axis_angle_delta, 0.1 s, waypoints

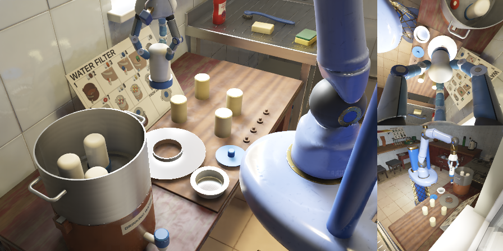R 431 162 420, 0 0 -100, 100 9 0, 44, tips 0 -29 146, 26 15 146, -27 15 146. Base. Camera -148 672 805, 54 -57 -62, -73 -68 -1

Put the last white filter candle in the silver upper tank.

position: -1.8 7.4 0.3; rotation: 0.30 0.04 -0.95 0.5; gripper: 2.9; thumb: 0.0 1.0 -0.4; index: -1.4 -0.6 -0.5; middle: 1.4 -0.8 -0.6
base: 0.0 0.0 0.0
